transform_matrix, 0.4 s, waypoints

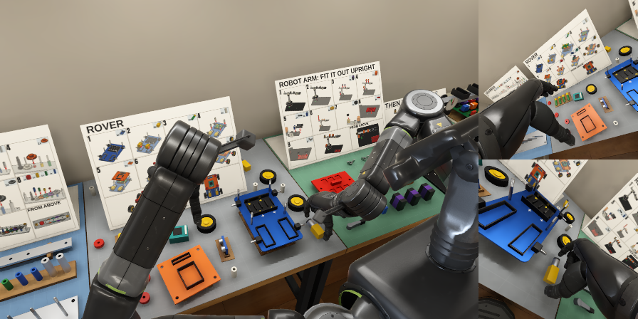R 362 -35 30, 0 0 -100, 100 -5 0, 49, tips 15 3 125, 15 90 125, 6 44 74, -10 40 66, -21 39 60. L 397 312 278, 0 0 -100, -100 0 0, 96, tips 15 12 123, 21 -106 124, 4 -106 125, -13 -107 122, -28 -104 102. Base. Camera -50 439 758, 67 -37 -64, -48 -88 0
right matrix: 0.052 0.999 0.005 0.362 0.999 -0.052 -0.003 -0.035 -0.003 0.005 -1.000 0.030; gripper: 0.049; thumb: 0.015 0.003 0.125; index: 0.015 0.090 0.125; middle: 0.006 0.044 0.074; ring: -0.010 0.040 0.066; little: -0.021 0.039 0.060
left matrix: 0.001 -1.000 -0.003 0.397 -1.000 -0.001 -0.003 0.312 0.003 0.003 -1.000 0.278; gripper: 0.096; thumb: 0.015 0.012 0.123; index: 0.021 -0.106 0.124; middle: 0.004 -0.106 0.125; ring: -0.013 -0.107 0.122; little: -0.028 -0.104 0.102
base: 0.000 0.000 0.000

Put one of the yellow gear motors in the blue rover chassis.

right matrix: 0.052 0.999 0.006 0.363 0.999 -0.052 -0.002 -0.036 -0.001 0.006 -1.000 0.023; thumb: 0.014 0.003 0.124; middle: 0.006 0.044 0.075; ring: -0.010 0.040 0.067; little: -0.021 0.039 0.059
left matrix: 0.001 -1.000 -0.003 0.397 -1.000 -0.001 -0.002 0.312 0.002 0.003 -1.000 0.278
